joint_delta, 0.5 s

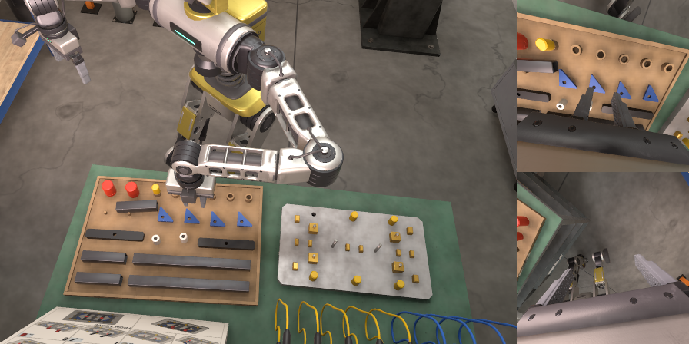R joints 83 53 -56 123 -78 116 -109, 343 -213 226, 0 0 -100, 0 -100 0, 110. L joints 90 68 -93 123 -92 87 -89, 362 269 96, 0 0 -100, -60 80 0, 34. Torso joints 405. Base. Camera 639 666 1032, -42 -31 -85, -66 75 6

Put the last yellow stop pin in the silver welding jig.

L502272501432506500660504 B500500500
